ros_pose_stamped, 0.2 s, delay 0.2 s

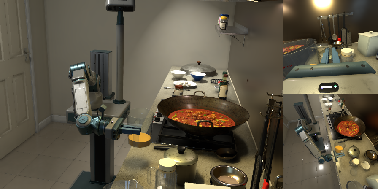R 690 441 199, -1 100 0, 100 1 -4, 9. Camera 1737 652 691, -94 -18 -30, -20 98 3
pose: {position: {x: 0.6899, y: 0.4407, z: 0.1989}, orientation: {x: -0.507, y: -0.493, z: -0.488, w: 0.511}}
gripper: {position: 0.0094}

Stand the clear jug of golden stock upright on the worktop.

pose: {position: {x: 0.7000, y: 0.4325, z: 0.1298}, orientation: {x: -0.509, y: -0.490, z: -0.486, w: 0.514}}
gripper: {position: 0.0000}
